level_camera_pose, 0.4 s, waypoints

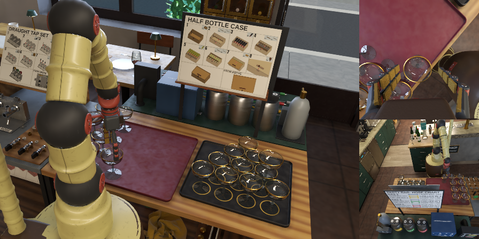R -216 800 990, 2 100 -1, 37 -1 -93, 110. Camera 944, 4 54 84, 100 -7 0
R446700498502600499537499407110

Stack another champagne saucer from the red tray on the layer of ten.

R444700498500600500537500407110
